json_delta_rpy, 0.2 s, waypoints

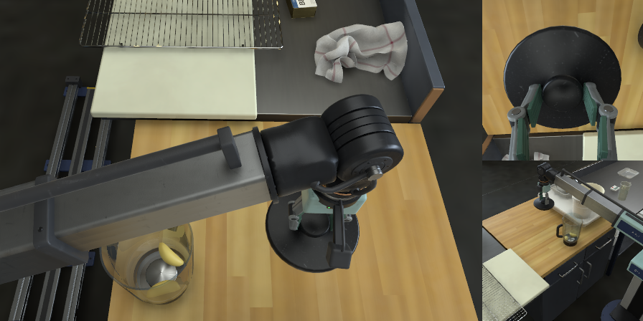R 217 -820 217, 0 0 -100, 3 100 0, 50. Base. Camera -13 -676 792, 50 -5 -86, -2 -100 5

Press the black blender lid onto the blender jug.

{"arm": {"position": {"x": -7.3, "y": 68.0, "z": 29.4}, "rotation": {"roll": 0.3, "pitch": 0.0, "yaw": 0.0}, "grip": 0.42}}
